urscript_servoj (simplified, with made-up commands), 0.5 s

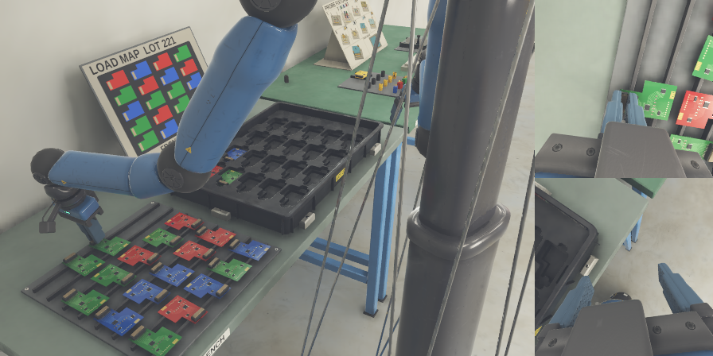R joints 51 -11 121 10 -86 -23, 341 -474 114, 39 -20 -90, -45 -89 0, 94. L joints 32 25 63 15 -91 -101, 528 430 31, 10 -24 -97, -93 -37 0, 10. Torso joints 799. Base. Camera -479 665 729, 69 -51 -51, -62 -79 -4
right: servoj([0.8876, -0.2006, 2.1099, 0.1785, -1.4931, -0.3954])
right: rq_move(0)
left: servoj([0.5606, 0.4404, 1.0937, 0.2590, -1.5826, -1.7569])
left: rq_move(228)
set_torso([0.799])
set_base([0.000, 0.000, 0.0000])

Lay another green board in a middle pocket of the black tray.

right: servoj([0.8893, -0.1997, 2.1085, 0.1796, -1.4932, -0.3969])
left: servoj([0.5217, 0.3841, 1.3112, 0.2636, -1.7126, -1.6266])
left: rq_move(255)
